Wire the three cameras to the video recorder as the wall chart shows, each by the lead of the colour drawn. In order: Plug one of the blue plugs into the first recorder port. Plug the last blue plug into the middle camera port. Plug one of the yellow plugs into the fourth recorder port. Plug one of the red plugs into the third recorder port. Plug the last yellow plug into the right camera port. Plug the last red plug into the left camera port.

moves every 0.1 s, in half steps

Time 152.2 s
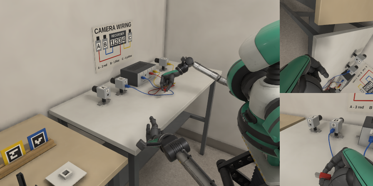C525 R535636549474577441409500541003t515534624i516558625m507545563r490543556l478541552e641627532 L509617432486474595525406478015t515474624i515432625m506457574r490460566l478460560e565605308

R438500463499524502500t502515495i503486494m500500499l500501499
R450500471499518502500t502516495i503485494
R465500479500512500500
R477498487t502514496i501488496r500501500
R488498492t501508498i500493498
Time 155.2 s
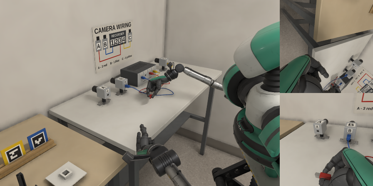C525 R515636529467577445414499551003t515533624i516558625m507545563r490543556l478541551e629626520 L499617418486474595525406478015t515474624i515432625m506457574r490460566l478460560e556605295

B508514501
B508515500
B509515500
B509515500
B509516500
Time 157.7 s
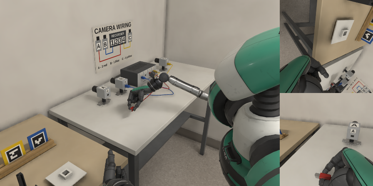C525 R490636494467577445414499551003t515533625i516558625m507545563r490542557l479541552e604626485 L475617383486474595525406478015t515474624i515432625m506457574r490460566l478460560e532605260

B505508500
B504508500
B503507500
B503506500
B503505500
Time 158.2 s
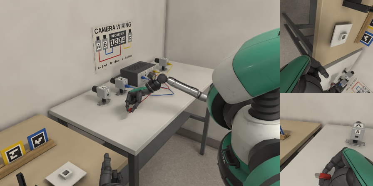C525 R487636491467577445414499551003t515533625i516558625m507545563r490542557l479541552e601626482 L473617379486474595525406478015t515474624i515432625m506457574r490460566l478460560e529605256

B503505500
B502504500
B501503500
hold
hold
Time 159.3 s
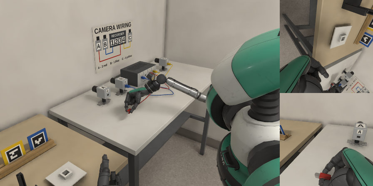C525 R486636490467576445414500551003t515533625i516558625m507545563r490542557l479541552e600626480 L472617378486474595525406478015t515474624i515432625m506457574r490460566l478460560e528605254

R492492521481514494500
R487488530469524493500
R488488534461530491500
R489492536455534489500
R492494535452538488500
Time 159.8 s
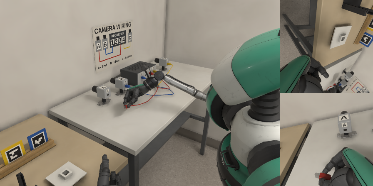C525 R483633497457559432430526566003t515533625i516558625m507545563r490542557l479541552e596624482 L472617378486474595525406478015t515474624i515432625m506457574r490460566l478460560e528605254

R492496533450540487500
R493494531450538487500
R493498529450538487500
R494498527450538487500e494492507
R495502525450538487500e496490507
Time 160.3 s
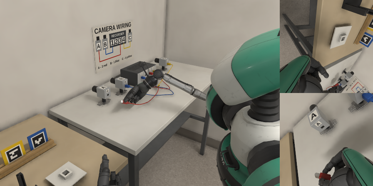C525 R481631505438533429459563565003t515533625i516558625m507545563r490542557l479541552e594623484 L472617378486474595525406478015t515474624i515432625m506457574r490460566l478460560e528605254

R495502525450538487500
R492504527450538487500
R492504527450538485500t500509498
R490504526450538487500
R488506528450540487500t500510497i501492497
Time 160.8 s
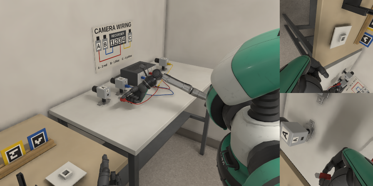C525 R478632513418512444486591539003t515533625i516558625m507545563r490542557l479541552e592622485 L472617378486474595525406478015t515474624i515432625m506457574r490460566l478460560e528605254

R483508530450540487500
R478510531450538487500t501510497i501491497
R473510534453534488500
R468512536459530490500
R466514536475520493500t501509498i501491498
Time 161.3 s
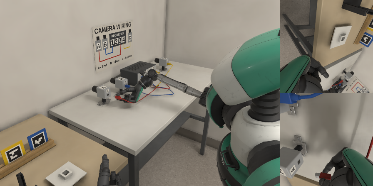C525 R470635522405503469503600501002t515534624i516558625m507545563r490542557l479541552e585619487 L472617378486474595525406478015t515474624i515432625m506457574r490460566l478460560e528605254

R468514532488510497500t501510497i502490497
R476510524t501512496i502488496r500501499
R483506516t502514496i503486495l500501499
Rt502516495i503484494m500500499
Rt501511497i501489497
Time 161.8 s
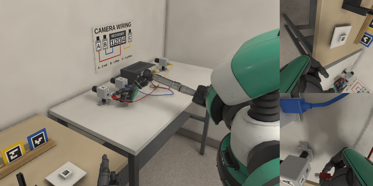C525 R466637527404503471504600498002t515535624i517558626m507545563r490543556l478542551e577616488 L472617378486474595525406478015t515474624i515432625m506457574r490460566l478460560e528605254

Rt501509497i500491497
R500498500
Rm499500501r500500501l500499501
R500500500500502500500
R501500504497504495500
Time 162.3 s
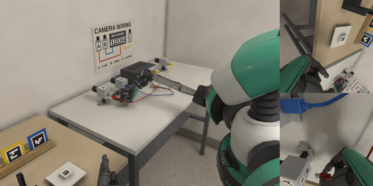C525 R466637527404503472504600498002t514534624i516558626m506545563r490543557l478541551e577617488 L472617378486474595525406478015t515474624i515432625m506457574r490460566l478460560e528605254

R498500508497506491500
R492500514497506489500
R484500518498506491500
R485498516
R489498507
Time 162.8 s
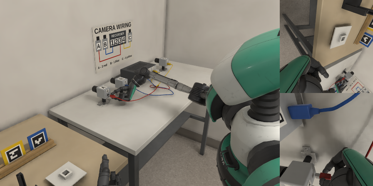C525 R463637531404509475511599496002t514534624i516558626m506545563r490543557l478541552e572613489 L471617378486474595525406478015t515474624i515432625m506457574r490460566l478460560e528605254

R493500504
R494500505
R494498507
R493500504
R493498504
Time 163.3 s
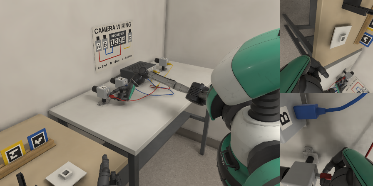C525 R461637532404509475511599496002t513534624i516559626m506545563r490543557l478541552e569613489 L472617378486474595525406478015t515474624i515432625m506457574r490460566l478460560e528605254

R492498506t502510498i502489497
Rt503512497i502488496
Rt503513496i502486495r500500499
Rt504515495i503484494l501501499
Rt504516495i503483494m500500499
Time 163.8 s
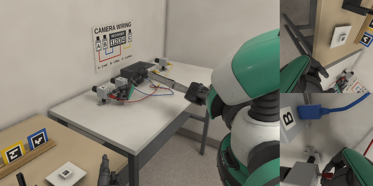C525 R461637533404509475511599496000t513537624i517557625m506545563r490543556l478542551e567613488 L472617378486474595525406478015t515474624i515432625m506457574r490460566l478460560e528605254

Rt504517494i503482493
hold
Ri503483493
hold
Rt504514495i503485494
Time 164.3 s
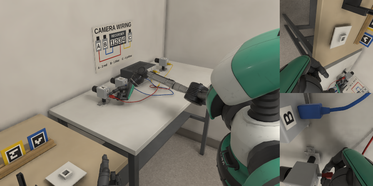C525 R460637533404509475511599496000t512537624i517557626m506545562r490543556l478542551e567613488 L472617378486474595525406478015t515474624i515432625m506457574r490460566l478460560e528605254

Rt504509498i501490497
Rt503507498i500492497
R505500497m500500501l500500501
R511500493t503509498i501491497
R514498489
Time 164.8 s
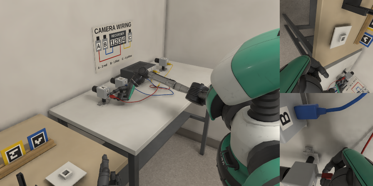C525 R461637532403509476511599496001t513535624i516558626m506545563r490543556l478542551e569613488 L471617378486474595525406478015t515474624i515432625m506457574r490460566l478460560e528605254

R516498488e527496506
R515498490e525494507
R511498493
R506500495
hold
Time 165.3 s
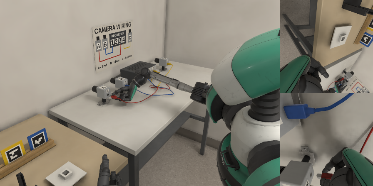C525 R464637530403509476511599496002t513535625i516558626m506545563r490543556l478542551e574613489 L472617378486474595525406478015t515474624i515432625m506457574r490460566l478460560e528605254

hold
hold
hold
hold
R500500500
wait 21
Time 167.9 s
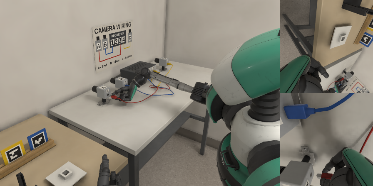C525 R464637530403509476511599496002t513535625i516558626m506545563r490543556l478542551e574613489 L472617378486474595525406478015t515474624i515432625m506457574r490460566l478460560e528605254

R497498503
R493498508
R491498510
R491500508
R492500506
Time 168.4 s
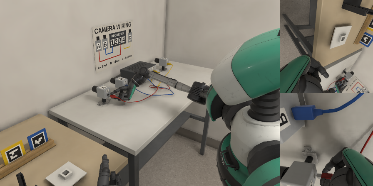C525 R462637532404509475511599496002t513535625i516558626m506545563r490543556l478542551e571612489 L472617378486474595525406478015t515474624i515432625m506457574r490460566l478460560e528605254

R494500505
hold
hold
hold
hold
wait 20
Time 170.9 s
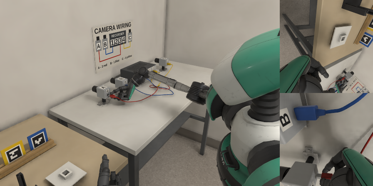C525 R462637532403509476511599496002t513534625i516558626m506545563r490543556l478542551e570612489 L472617378486474595525406478015t515474624i515432625m506457574r490460566l478460560e528605254

hold
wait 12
R498498501
R495500503
R495500503
R497500503
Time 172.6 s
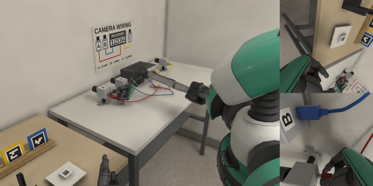C525 R461637533403509475510599496002t513534625i516558626m506545563r490543556l478542551e568612489 L472617378486474595525406478015t515474624i515432625m506457574r490460566l478460560e528605254

R497498503
R497498503
R497500503
hold
hold
Rt503512497i501488496
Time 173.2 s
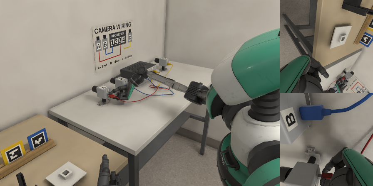C525 R460637533404509475511599496002t513535625i516559626m506545563r490543556l478542551e567612488 L472617378486474595525406478015t515474624i515432625m506457574r490460566l478460560e528605254

Rt503514496i502486495
Rt503515495i502484494
Rt504518494i503481493
R500498500500504500500t504520493i503480492m500500499
R502500499500510500500t504518494i503482493l500500499
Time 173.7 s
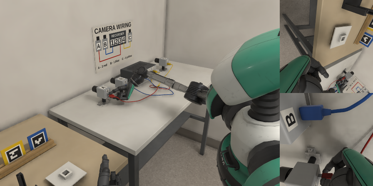C525 R460637533403509476511599496001t512535625i516558626m506545563r490543556l478542551e567612489 L472617378486474595525406478015t515474624i515432625m506457574r490460566l478460560e528605254

R505500497500514500500t504519493i503480492
R503500497500516500500t504514496i503485495
R501498496500516500500t503512496i502487496
R501498498500516500500t504510497i502489497
R500500500500512500500m500500501l501500501
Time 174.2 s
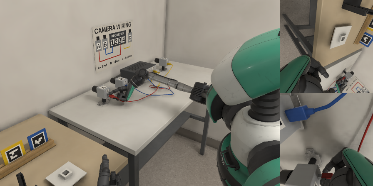C525 R460637533401510489510599495002t512535625i516559626m506545562r490543556l478542551e574613489 L472617378486474595525406478015t515474624i515432625m506457574r490460566l478460560e528605254

R498500501500508500500t503510497
R498498501500506500500t503512497i502487496
R498498501t503514496i502485495
R498500501500502500500t504515495i503483494
Rt504517494i503481493
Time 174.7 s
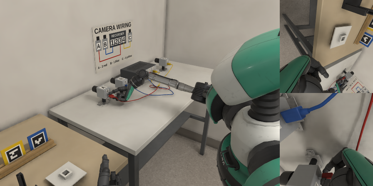C525 R460637533401510494510599494001t512536625i515559627m506545563r490543556l478542551e575613490 L472617378486474595525406478015t515474624i515432625m506457574r490460566l478460560e528605254

Rt505519494i504479492m500500499
hold
Rt505523492i505475490
R497496503t506532485i505465482m500500501
R493494502t506534483i506464480m500500501
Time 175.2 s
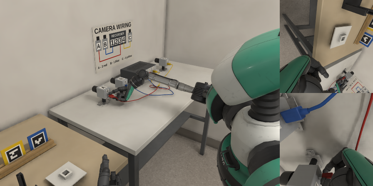C525 R460637533401510494510599494000t512536625i515559626m506545562r490543556l478542551e575613490 L472617378486474595525406478015t515474624i515432625m506457574r490460566l478460560e528605254

R489492501t507532485i507466483
R487492502t507534483i507463480
R487490502m500500499
R487490502
R484490504t507533484
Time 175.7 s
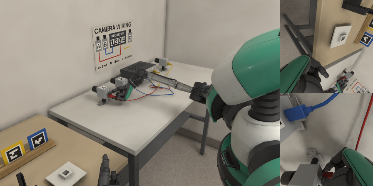C525 R459637534401511494511599494000t512538624i516560627m506545563r490543556l478542551e573612489 L472617378486474595525406478015t515474624i515432625m506457574r490460566l478460560e528605254

R484490506
hold
hold
R489496501
R493498502
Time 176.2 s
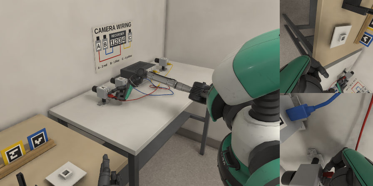C525 R459637534401511494511599494000t512539624i516560627m506545562r490543556l478542551e572612489 L472617378486474595525406478015t515474624i515432625m506457574r490460566l478460560e528605254

R496500501
R498502499
hold
hold
hold
R500500500500500500500
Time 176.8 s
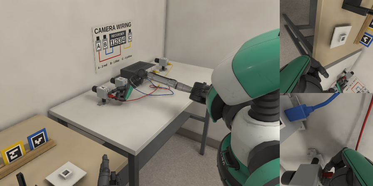C525 R459637534401510494510599494000t512538624i516560627m506545562r490543556l478542551e573613489 L472617378486474595525406478015t515474624i515432625m506457574r490460566l478460560e528605254

hold
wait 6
Rt507532485i507463481m500500501
Rt505521491i504474488m500500502r500499502l501499501
Rt504502498i501494496m500499507r500497506l501497503
Rt503489500i500507498m500497508r500496507l500498505
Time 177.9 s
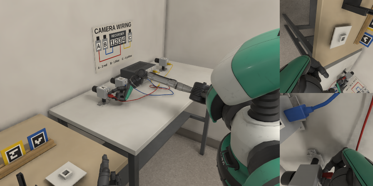C525 R459637534401510494510599494001t513536624i516560626m506544567r490541559l479540553e573613489 L472617378486474595525406478015t515474624i515432625m506457574r490460566l478460560e528605254

Rt503488500i499509499m500499509r500498508l500499504
Rt502488501i498509500m500500505r500500506l500499503
Rt503490501i499505501m500501503r499501505l500500502
Rt503493501i500501500l500500502
R501498498t503494501i500499500l500500502
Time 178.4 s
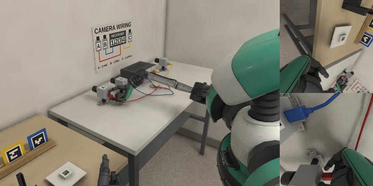C525 R459637534401510494510599494016t514525624i515569625m506543574r490540567l478539558e573613489 L472617378486474595525406478015t515474624i515432625m506457574r490460566l478460560e528605254

R506500493r500501501
R509500490t504496501
R507502492t502500500
R504500495t499504500r500500499
hold
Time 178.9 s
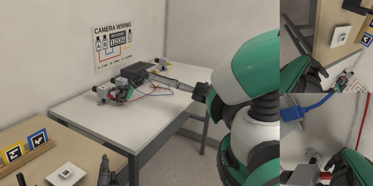C525 R460637532401510494510599494018t516523625i515568625m506543574r490540568l478539559e576612490 L472617378486474595525406478015t515474624i515432625m506457574r490460566l478460560e528605254

Rt498504500i500497500
Rt499506500i500495500r500500499
Rt499506500i500495500
Rt500506500i500495500
Rt500505500i501495500
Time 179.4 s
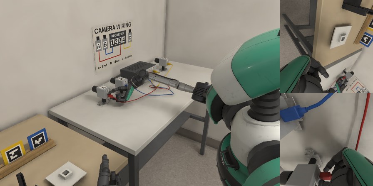C525 R460637532401510494510599494007t515531625i515563626m506543574r490540566l478539559e576613490 L472617378486474595525406478015t515474624i515432625m506457574r490460566l478460560e528605254

Rt500506500i501495500
Rt500506500i500499500
Rt500506500
Rt500503499i500496499
Rt501510496i502487496m500500499r500500498l501500499
Rt502517493i504480493m500500497r500500497l501500497
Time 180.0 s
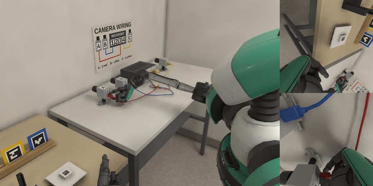C525 R460637532401510494510599494001t515536625i516560626m506543573r490540565l479539559e576613490 L472617378486474595525406478015t515474624i515432625m506457574r490460566l478460560e528605254

Rt502521492i504477492
Ri503478492m500500497r500500497
Rm500500497r500500497l501501498
Rm500500497l501501498
Rm500500497r500500497l500501498
hold
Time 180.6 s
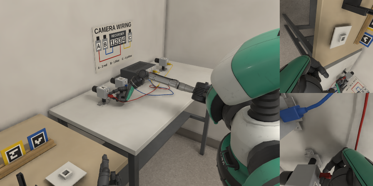C525 R460637532401510494510599494000t515536624i516559626m507544568r490540560l479540554e576613490 L472617378486474595525406478015t515474624i515432625m506457574r490460566l478460560e528605254

Rm500500497r500501497l500500498
R500498500t503526489i505474488m500500497l500501498
R496496501t504533485i506468484m500500497r500501498
R493494502t504534484i507467483r500501498l500501499
R491492502i507467482m500501498l500501499
R489490503i507466482r500501499
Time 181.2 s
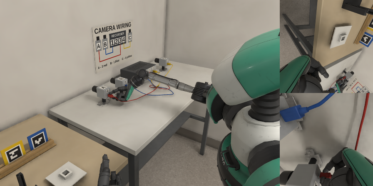C525 R460637532401510494511599494000t514537624i516559626m507544564r490541557l478542552e575612490 L472617378486474595525406478015t515474624i515432625m506457574r490460566l478460560e528605254

R486490504
R484490506
R484492506t505533484r500502499
R484492506
R484492506
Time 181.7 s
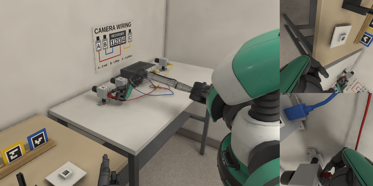C525 R459637533401511494511599494000t514538624i515560626m507545563r490543556l478542551e572612489 L472617378486474595525406478015t515474624i515432625m506457574r490460566l478460560e528605254

R484492506
hold
hold
R494498500
R499500498
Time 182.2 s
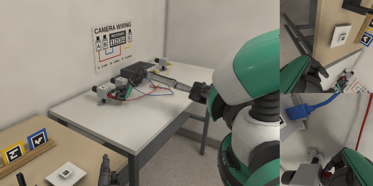C525 R458636534401511494511599494000t513539624i515561626m507545563r490543556l478542551e572612489 L472617378486474595525406478015t515474624i515432625m506457574r490460566l478460560e528605254

R504502495
R506502493
hold
R504502495
hold
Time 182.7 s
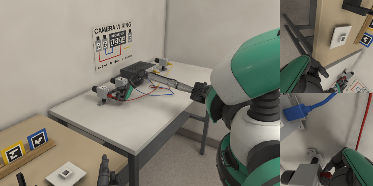C525 R459637533401510495510599494000t514538624i515560626m507545563r490543556l478542551e574612490 L471617378486474595525406478015t515474624i515432625m506457574r490460566l478460560e528605254

hold
R501500498500500500500t505532484
R501500502t503521491i504476489m500500502r500499502l500499501
R516496511t502501498i501494497m500499507r500498507l501498505
R534488520t501489500i498506499m500500507
R555470525t501488500i496509499m500500506r500499505
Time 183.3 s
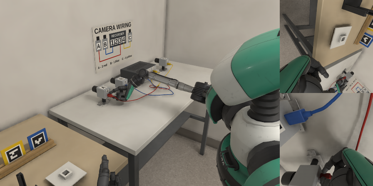C525 R460637534401510495510599494000t514537624i519559625m507544567r490541560l478540554e576612490 L471617378485474595525406478015t515474624i515432625m506457574r490460566l478460560e528605254

R564452517t500488501i497511501r500500503l500500502
R560430501500500500500t500495501m499500502l500500502
R555416485t500498500i499502500m499500502r500500502
R549408475t500494500i500506500l500500502
R546408472t500498500i500501500m500500502r500499501
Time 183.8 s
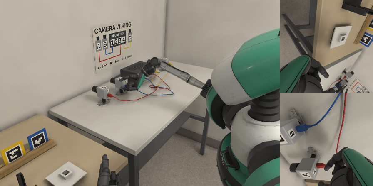C525 R477618534401510495510599494017t515524624i515570625m506544573r490541565l478540558e588610490 L472617378486474595525406478015t515474624i515432625m506457574r490460566l478460560e528605254

R542412473t500494500i500506500r500499501
R539422474t500497500i500502500m500499501l500499501
R533436479t500492500i500508500
R527448485t500488500i500511500
R519462491l501500500
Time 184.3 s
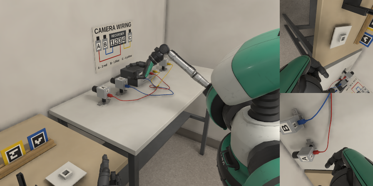C525 R486600529401510495510599494031t515515624i515579625m506543574r490540566l478539560e590611490 L472617378486474595525406478015t515474624i515432625m506457574r490460566l478460560e528605254

R514476496i500506500
R507488498
R502496499i500501500
R500498500
hold
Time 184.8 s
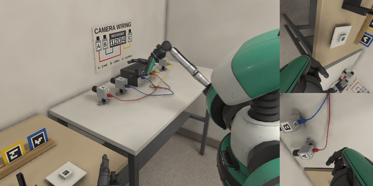C525 R488597528401510495510599494041t515508624i515585625m506543574r490540566l479539559e590611490 L472617378486474595525406478015t515474624i515432625m506457574r490460566l478460560e528605254

hold
hold
hold
hold
hold
